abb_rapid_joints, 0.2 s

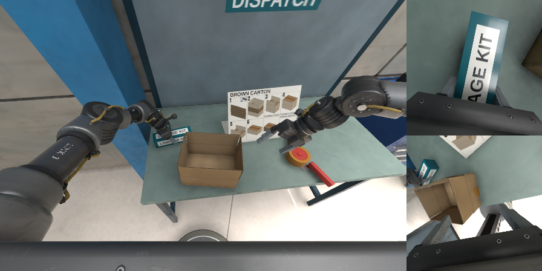R joints 101 59 -112 118 -51 12 -25, 460 -269 1102, 4 47 -88, -8 -88 -47, 110. L joints 74 10 -127 38 -31 30 -117, 675 174 876, 10 -36 -93, -96 -27 0, 58. Torso joints 898. Base. Head 0 52. Camera 126 0 1588, 62 0 -78, 0 -100 0
T_ROB_R: MoveAbsJ [100.7,58.7,-112.1,117.6,-50.9,11.6,-24.7], vmax, fine, tool0;
T_ROB_R: g_MoveTo 109.7;
T_ROB_L: MoveAbsJ [74.5,10.3,-126.9,37.9,-31.0,30.0,-116.6], vmax, fine, tool0;
T_ROB_L: g_MoveTo 58.0;
Set_torso [898.1];
Set_base [0.0,0.0,0.0];
Set_head [0.0,51.5];

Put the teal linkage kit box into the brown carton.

T_ROB_L: MoveAbsJ [74.4,10.2,-126.9,37.5,-31.0,30.2,-116.6], vmax, fine, tool0;
T_ROB_L: g_MoveTo 48.0;
